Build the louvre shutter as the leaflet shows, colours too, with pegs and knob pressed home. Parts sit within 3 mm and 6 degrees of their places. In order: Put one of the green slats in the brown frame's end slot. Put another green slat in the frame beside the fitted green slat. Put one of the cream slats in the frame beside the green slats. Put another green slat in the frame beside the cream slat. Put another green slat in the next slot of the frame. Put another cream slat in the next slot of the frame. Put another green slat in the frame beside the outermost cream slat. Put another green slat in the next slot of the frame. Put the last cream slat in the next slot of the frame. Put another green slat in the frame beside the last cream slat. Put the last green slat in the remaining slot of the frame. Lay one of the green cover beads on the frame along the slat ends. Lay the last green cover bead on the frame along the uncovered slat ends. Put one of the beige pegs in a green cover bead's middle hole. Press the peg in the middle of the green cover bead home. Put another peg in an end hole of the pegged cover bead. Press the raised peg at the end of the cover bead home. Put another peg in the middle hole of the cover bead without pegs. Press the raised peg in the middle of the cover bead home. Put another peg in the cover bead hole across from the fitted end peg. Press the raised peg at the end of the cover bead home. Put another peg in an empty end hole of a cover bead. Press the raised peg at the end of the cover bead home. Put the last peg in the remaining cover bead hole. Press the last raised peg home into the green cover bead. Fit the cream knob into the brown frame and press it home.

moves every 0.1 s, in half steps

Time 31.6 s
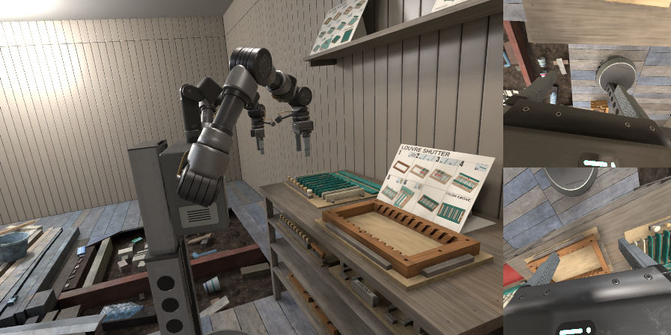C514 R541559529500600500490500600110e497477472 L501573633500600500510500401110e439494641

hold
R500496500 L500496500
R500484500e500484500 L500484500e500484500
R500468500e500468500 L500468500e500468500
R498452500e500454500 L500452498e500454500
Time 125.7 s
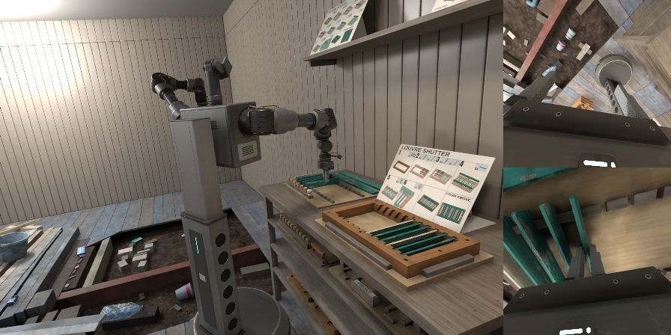C514 R594633658500600500525500403008e583537604 L415544729500600500572500431110e362465695

hold
hold
R500496500
R500476500
R500452500
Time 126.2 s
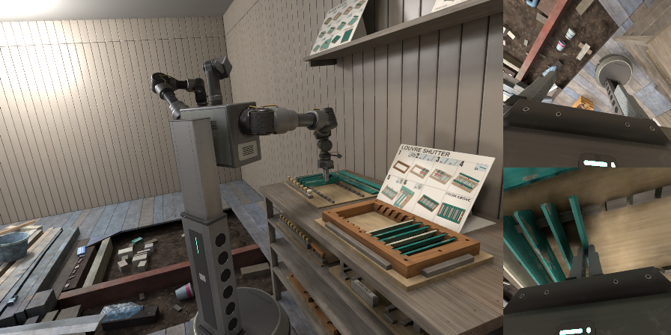C514 R594632658500600500525500403007e583536604 L415544729500600500572500431110e362465695

R500426498
R501416490e514436481
R505430472502500502500e524446460
R507456452504500502500
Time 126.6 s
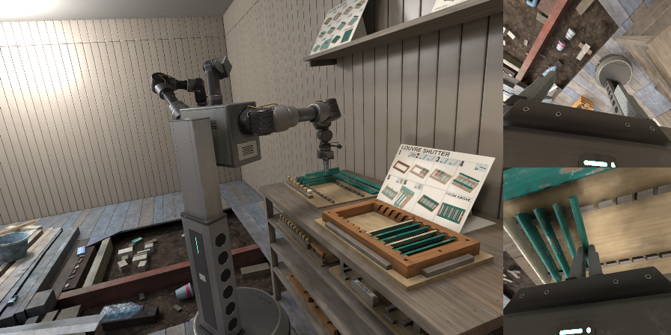C514 R594616655500600501525501403007e586525600 L415544729500600500572500431110e362465695

R510482421506500503500
R512494397508500503500
R516498379510500503500
R514500377510500505500
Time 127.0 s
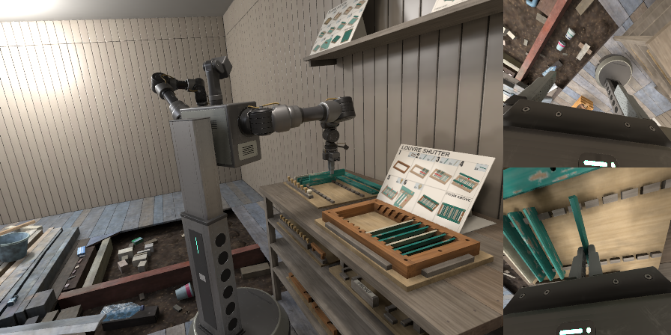C514 R597615638499600505525506403007e596524578 L415544729500600500572500431110e362465695

R514498377510498505500
R514500379508498503500
R514500379510498503500
R514500381514500505500
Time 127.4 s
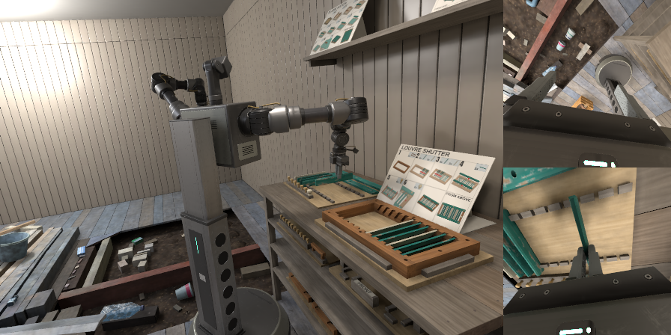C514 R600615615497599512526512404007e600525549 L415544729500600500572500431110e362465695

R514500381516500506500
R512500379516498506500
R512498379516498504500
R512498383516498506500
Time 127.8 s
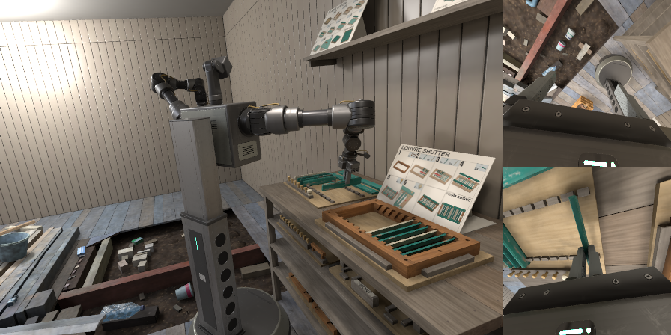C514 R603615588493597524526525407007e595527520 L415544729500600500572500431110e362465695

R514498383516498506500
R514498381516498506500
R514498381516500504500
R514498379516500504500
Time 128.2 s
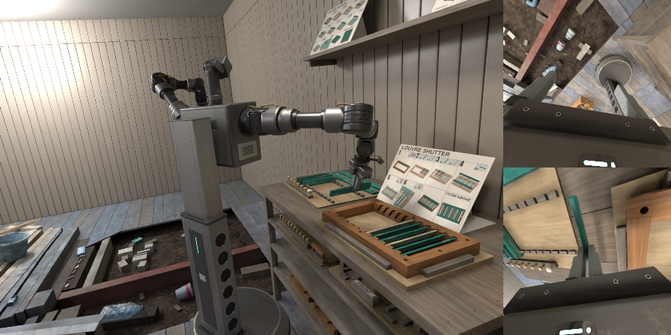C514 R606615565490594534526535410007e583528496 L415544729500600500572500431110e362465695

R514498381514500503500
R514498383514498505500e440506436
R514498381516498506500e445508444
R514500381516498506500e450508457
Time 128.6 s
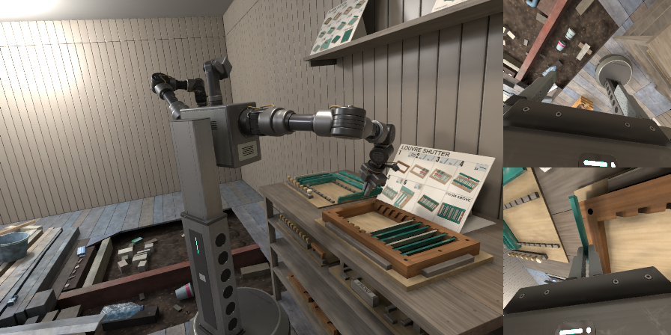C514 R608614542486589543525545414007e570528482 L415544729500600500572500431110e362465695

R514498379514500503500
R512500379510500503500
R514498379508500503500
R514500381508498503500
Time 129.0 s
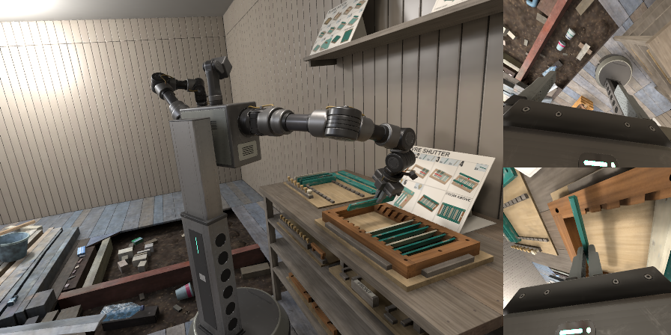C514 R611614522485586549525551418007e565528477 L415544729500600500572500431110e362465695

R516500381508498503500
R515502387508498503500
R512508405508500503500
R509514429
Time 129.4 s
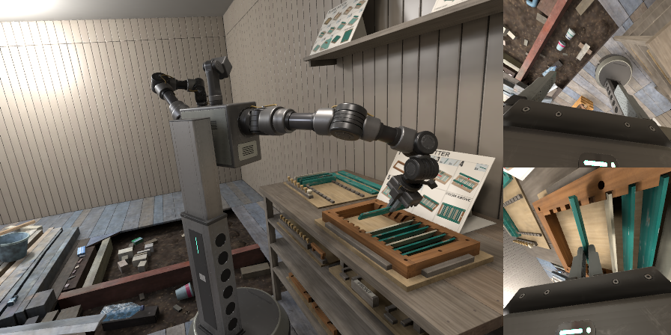C514 R614615498483582555524557422007e570527482 L415544729500600500572500431110e362465695

R506518458502500500500
R504518480
R501514494
R498508498
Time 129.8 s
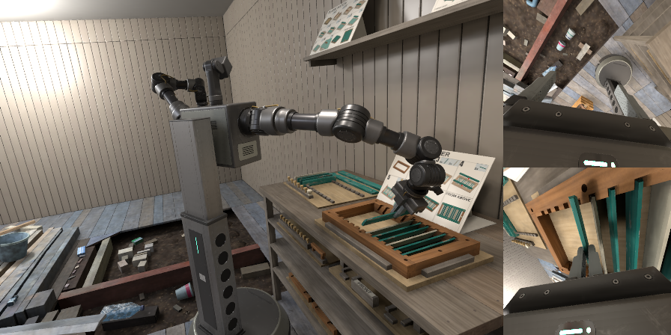C514 R614618494483582555524558422007e574529486 L415544729500600500572500431110e362465695

R498504500
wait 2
R500500500
hold
R498506504
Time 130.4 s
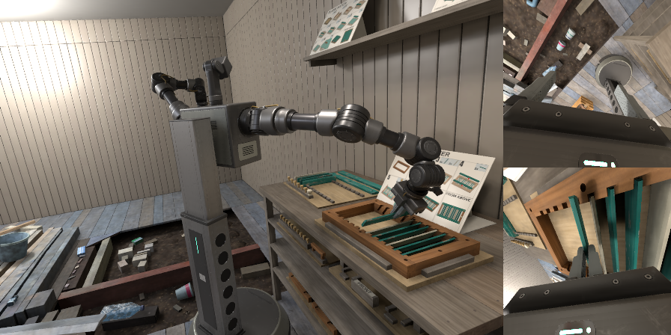C514 R614618494483582555524557422007e574529485 L415544729500600500572500431110e362465695

R495514510
R494520516
R494522516
R495520514
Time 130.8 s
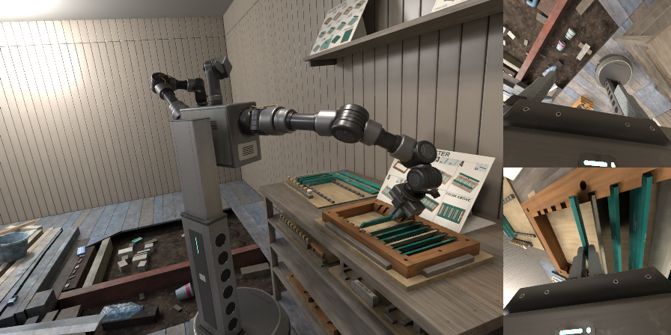C514 R613621497482582555524558422007e572529484 L415544729500600500572500431110e362465695

R495520512
R494524516
R494530520
R494530521
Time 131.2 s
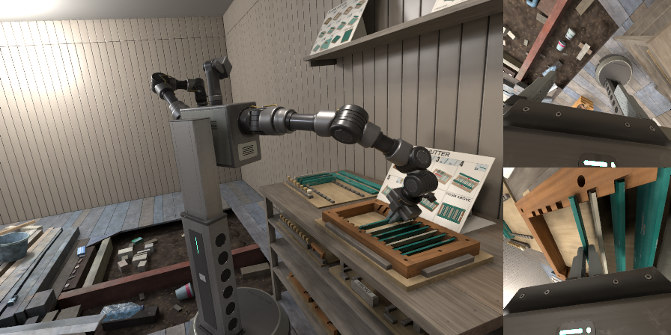C514 R612626499482582555524557422007e571530483 L415544729500600500572500431110e362465695

R494524518
R497514512
hold
hold
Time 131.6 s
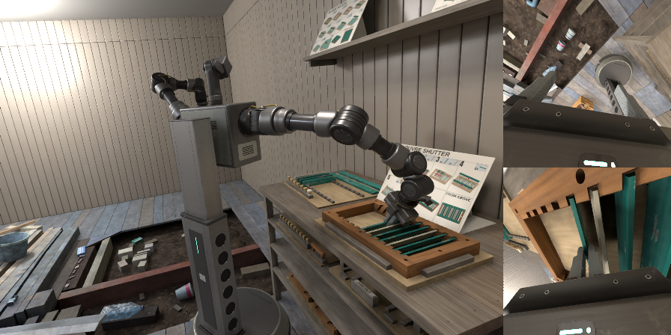C514 R612630502483582555524557422007e571530483 L415544729500600500572500431110e362465695

hold
R500500500
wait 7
R500500500500500500510
R500500500500500500506
hold
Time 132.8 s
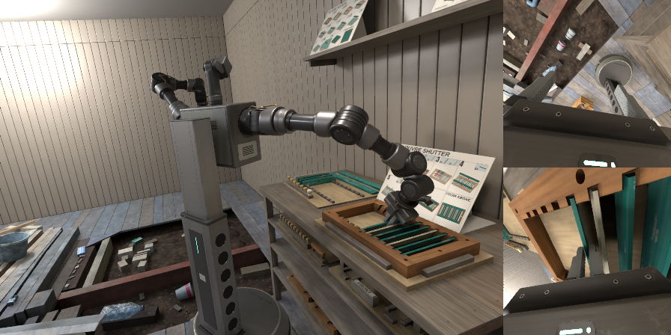C514 R612630502483582555524557422016e571530483 L415544729500600500572500431110e362465695

hold
hold
R500492496
R503480488
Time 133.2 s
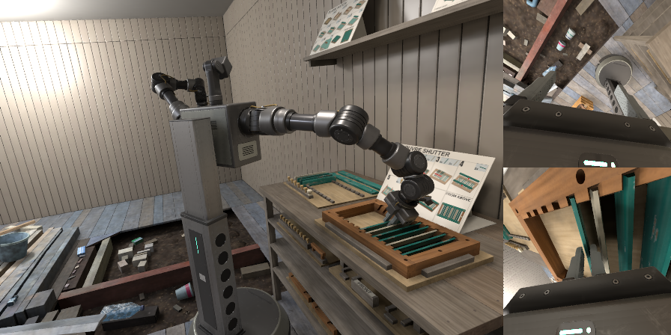C514 R612629501483582555524557422013e571530483 L415544729500600500572500431110e362465695

R506462479
R509448471
R506442480
R500444502500500500504
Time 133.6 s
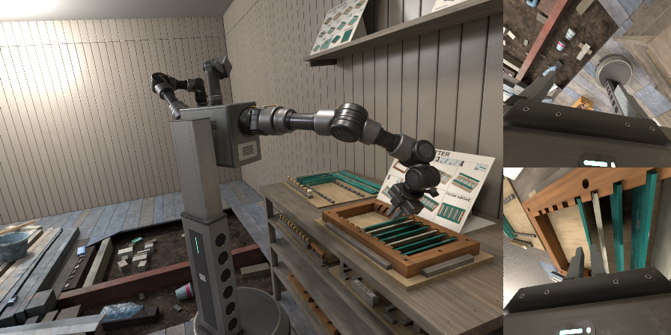C514 R613619497483582555524557422013e571528483 L415544729500600500572500431110e362465695

R492458541498500500500
R486474577496500500509
R483490607494500499500
R484502619492500499504
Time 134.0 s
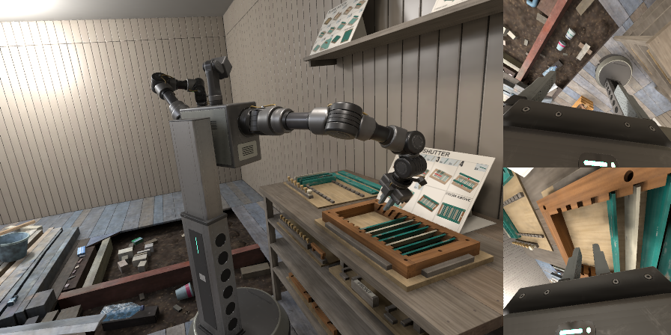C514 R611615509484584552524555420022e565526478 L415544729500600500572500431110e362465695

R486508623492500497500
R488510623492500497504
R486508623490502497500
R486506623490502497500
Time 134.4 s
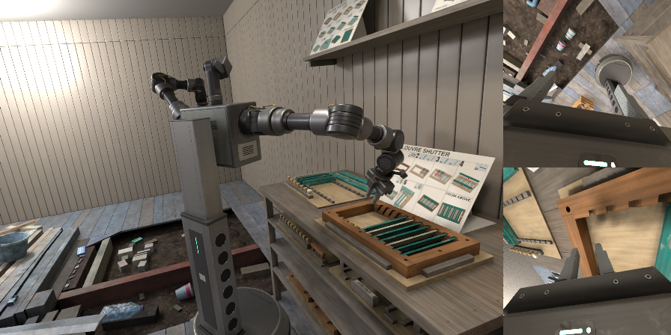C514 R608617536485587546525548416030e566527478 L415544729500600500572500431110e362465695

R484506623490502497500
R486506621488500497500
R486504621486500497500
R486502621484502496500
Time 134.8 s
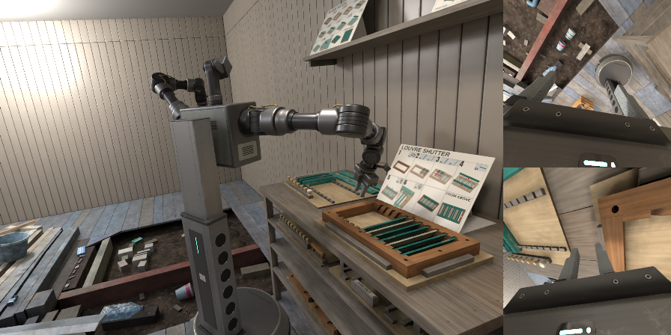C514 R605618560488591539525541412030e576528488 L415544729500600500572500431110e362465695

R486502621484502494500
R486500623484502494500
R486500621484500496500
R486500623484500496500e562502621
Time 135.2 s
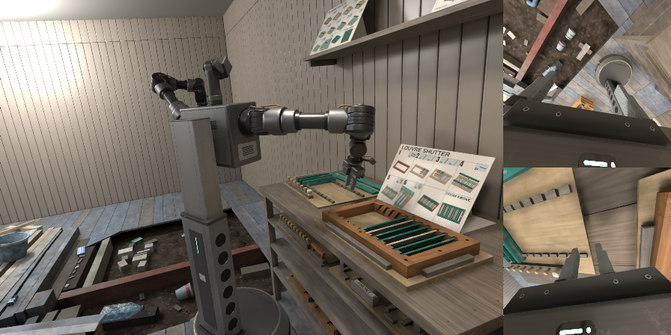C514 R602618583491595529525530408030e588530506 L415544729500600500572500431110e362465695

R486500621484502494500e557498632
R486500619484502494500e548496640
R486500621484502496500
R486502621484500496500
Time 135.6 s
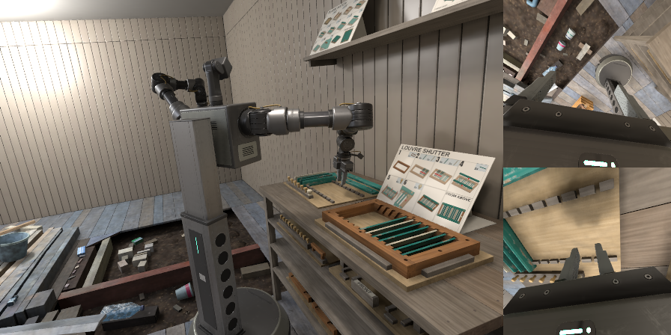C514 R599618607494598519525520405030e598530533 L415544729500600500572500431110e362465695

R486500621486500495500
R486500623486500495500
R486500621486502495500
R484500621488502497500
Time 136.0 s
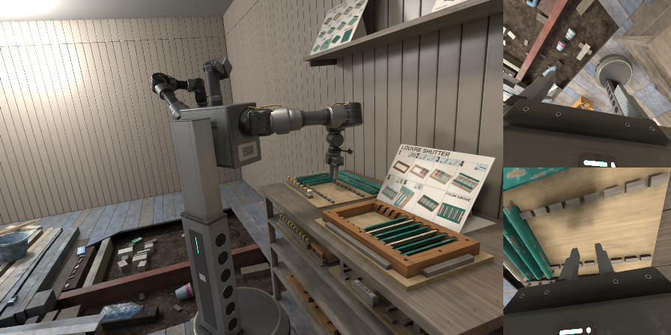C514 R596618630497600509525510404030e599530563 L415544729500600500572500431110e363465695

R484500621490502497500
R484500621492500497500e457484646
R486502619490500497500e441480651
R488502619490500495500e427488651
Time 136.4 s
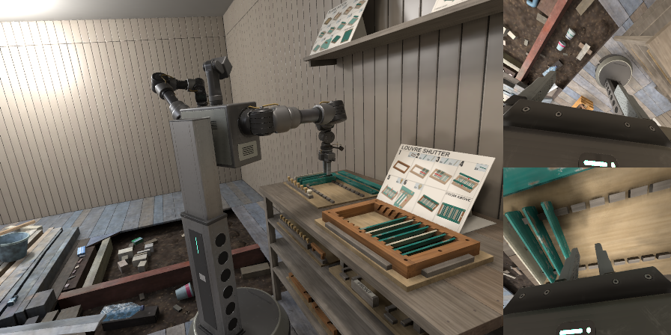C514 R593619654498600503525503403030e591528592 L415544729500600500572500431110e362465695

R488512599e430510622
R490524575496500498500e434522594 Le500498500
R496532542
R498532520
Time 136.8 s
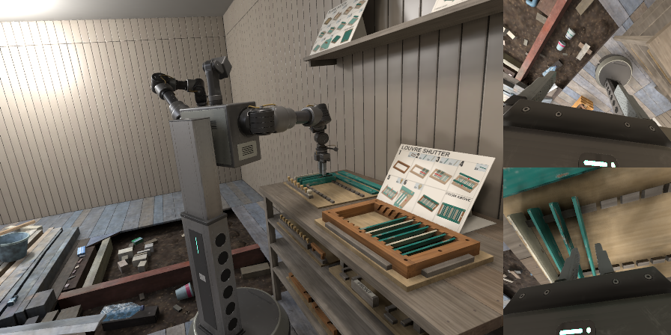C514 R591623667499600500525500403030e578531611 L415545729500600500572500431110e362465695

R501518506
R502514498
hold
hold
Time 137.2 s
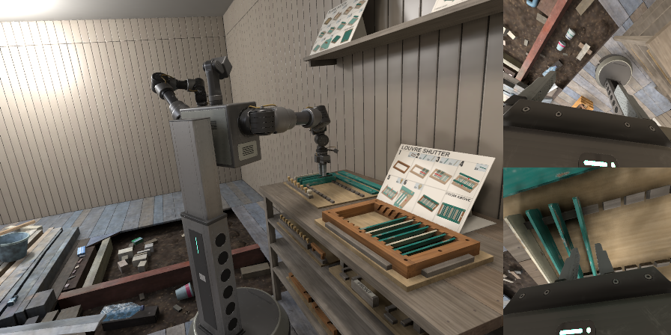C514 R592625667499600500525500403030e577533613 L415544729500600500572500431110e362465695

R500500500
hold
hold
R500518500
R500534500
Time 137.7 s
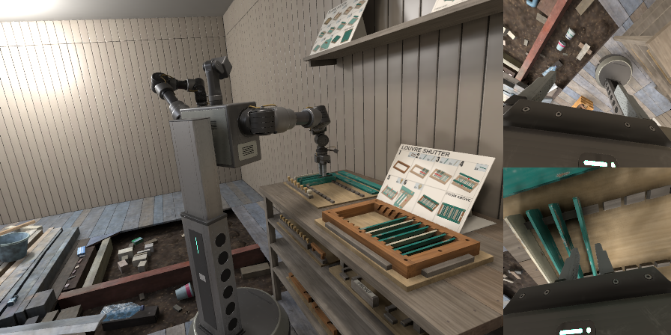C514 R592626667499600500525500403030e576533613 L415544729500600500572500431110e362465695

R498542500
R500532502
R500518500
hold
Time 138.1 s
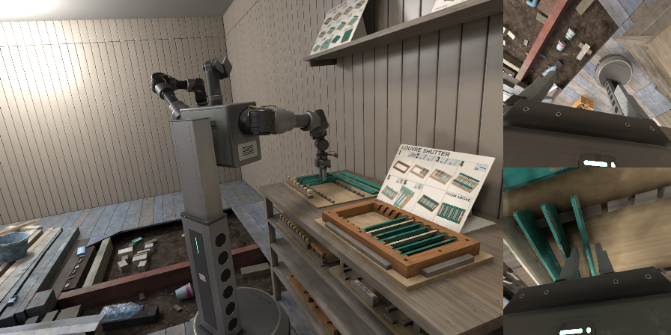C514 R591633668499600500525500403030e574538614 L415544729500600500572500431110e362465695

R500500498500502498500
R500500500500502500470
R500500500500500500500
hold
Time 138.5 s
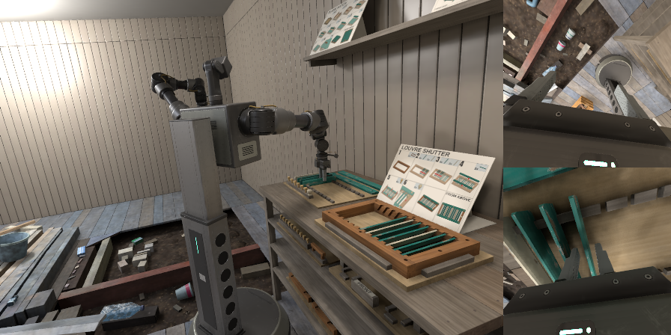C514 R591633667499600500524500403025e575538614 L415544729500600500572500431110e362465695

hold
hold
hold
R500496500
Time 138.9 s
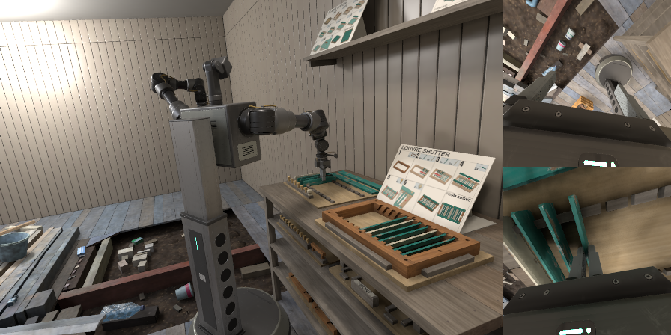C514 R591633667500600500524500403007e575538614 L415544729500600500572500431110e362465695

R500476500
R500450500
R500424498
R501414490
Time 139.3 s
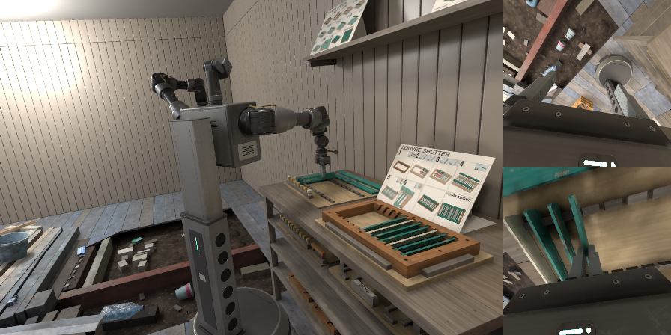C514 R592625667500600500524500403007e577533612 L415544729500600500572500431110e362465695

R503432472
R505458450504500502500e549458435
R510484419506500503500e566466402
R515494393508500503500e573472375
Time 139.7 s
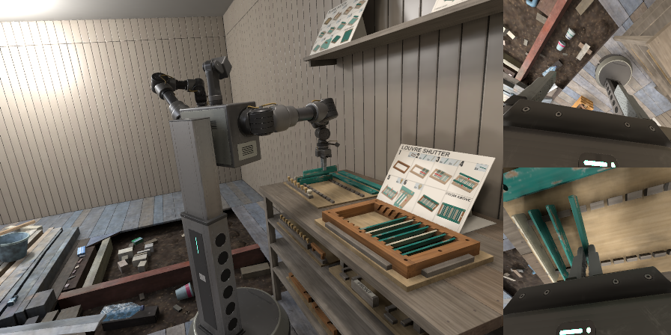C514 R592615661500600502524502403007e586524600 L414544729500600500572500431110e362465695

R514500379510500505500
R513498375510498505500
R513500375510498505500
R512500377510498503500
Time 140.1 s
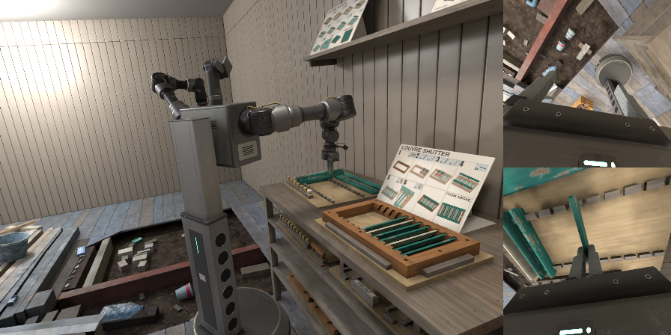C514 R595615635498600509525509404007e597522573 L415544729500600500572500431110e362465695

R514500379512500503500
R514498379514500505500
R514498379514498505500
R514500379514498505500
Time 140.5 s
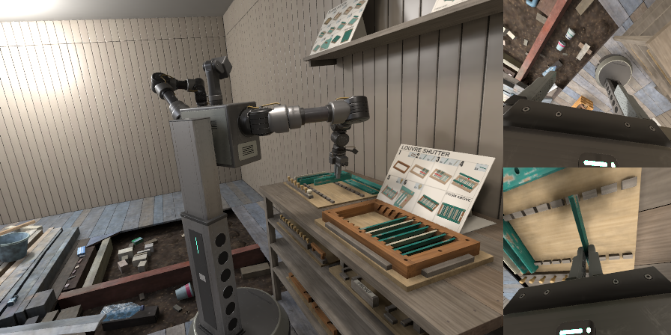C514 R598615612495598517525518405007e600524543 L415544729500600500572500431110e362465695

R512500379516498506500
R512500379516500506500
R512498381516498504500
R514498379516498504500
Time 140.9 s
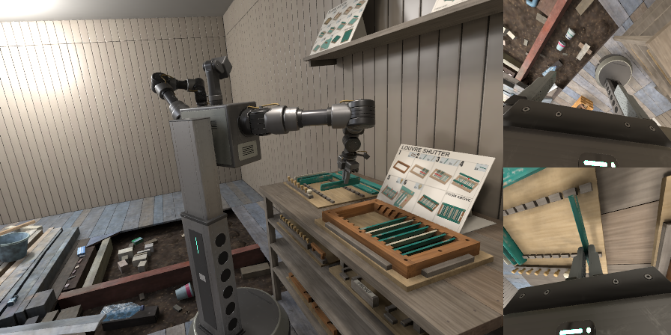C514 R601615589492596527525528408007e593526514 L415544729500600500572500431110e362465695

R514498379516498504500
R514498379516500506500
R512498381516500506500
R514498381514498505500
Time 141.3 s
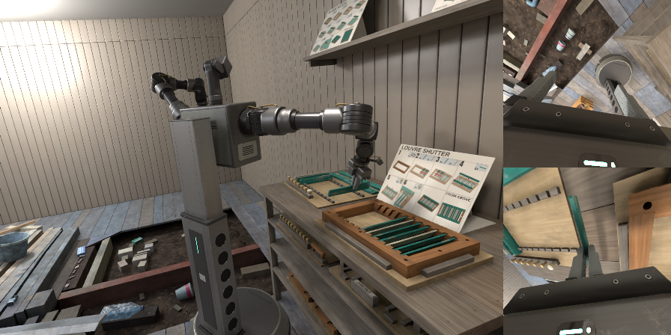C514 R604614568489593536525538411007e579528492 L415544729500600500572500431110e362465695

R514498379514498503500
R514498381514498503500e440508442
R512500379514500503500
R514500379512500503500
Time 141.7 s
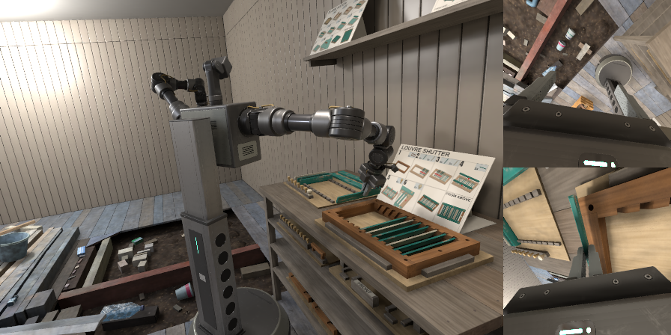C514 R607614542486588546525548416007e567529479 L415544729500600500572500431110e362465695

R514500377510500503500
R516498379508498503500
R514498379508498503500
R514500385508498503500
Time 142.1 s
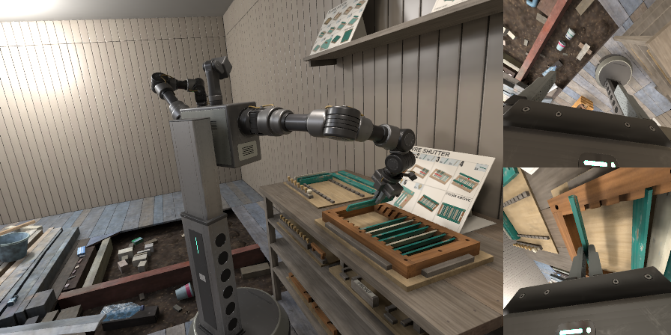C514 R610614518484584551525554419007e563527476 L415544729500600500572500431110e362465695

R512508405508500503500
R509514427
R506518458502500500500
R502520478
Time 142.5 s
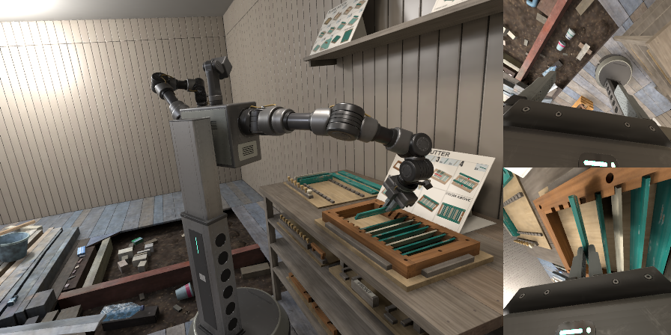C514 R612616502483582555524557422007e567527479 L415544729500600500572500431110e362465695

R499514494
R500508498
R500504500
hold
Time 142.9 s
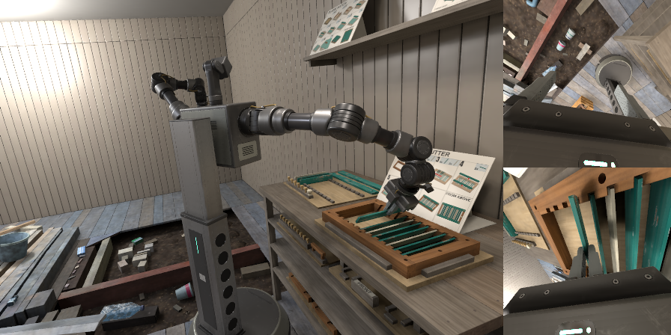C514 R612618502483582555524557422007e568527480 L415544729500600500572500431110e362465695

hold
hold
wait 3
R498500502
hold
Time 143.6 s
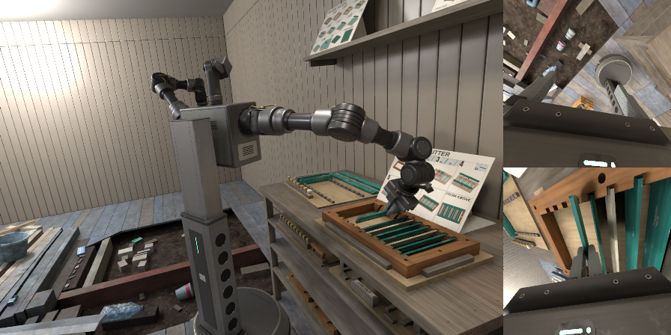C514 R612618502483582555524557422007e568527480 L415544729500600500572500431110e362465695

hold
R500498500
hold
hold
R497510508
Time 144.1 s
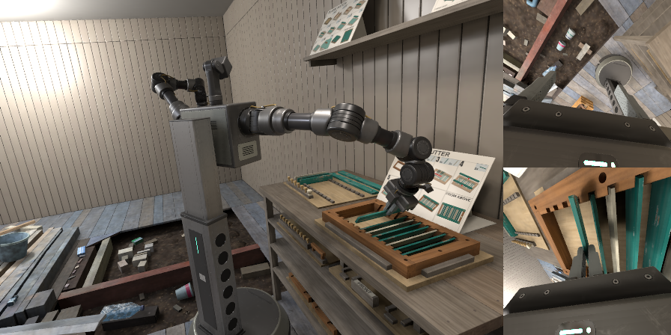C514 R611618502483582555524557422007e568527480 L415544729500600500572500431110e362465695

R495520514
R494524518
R497520514500500500500
R497520514
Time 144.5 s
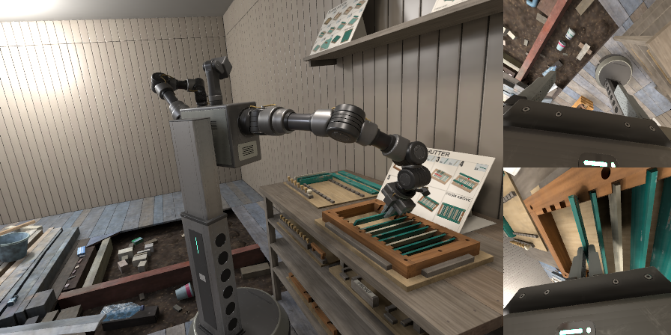C514 R611622505483582555524557422007e568528480 L415544729500600500572500431110e362465695

R494522516
R494526518
R494528521
R494526520
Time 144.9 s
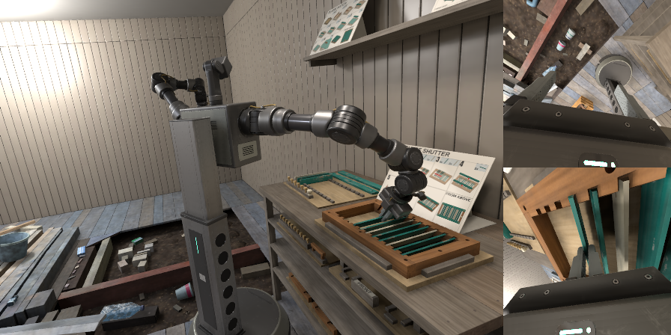C514 R610627508483582555524557422007e568529480 L415544729500600500572500431110e362465695

R494520516
hold
R498502504
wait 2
R500500500
